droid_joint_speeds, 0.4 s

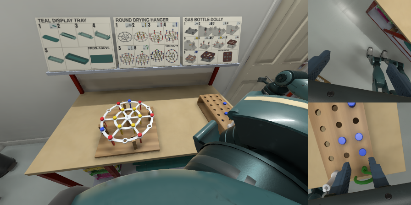R joints 105 134 -97 91 82 -83 -12, 97 -705 1014, 18 -10 -98, -51 -86 0, 35. L joints -23 117 27 103 114 -86 24, 406 398 1163, 0 0 -100, 0 -100 0, 110. Torso joints 478. Base. Head -37 42. Camera 96 -51 1413, 59 -45 -67, -61 -79 0

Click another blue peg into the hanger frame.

[0.13, -0.05, -0.40, -0.18, -0.06, 0.32, -0.06, 0.68, 0.00, 0.00, 0.00, 0.00, 0.00, 0.00, 0.00, 0.00, 0.000, 0.000, 0.000, 0.000, 0.00, 0.00]
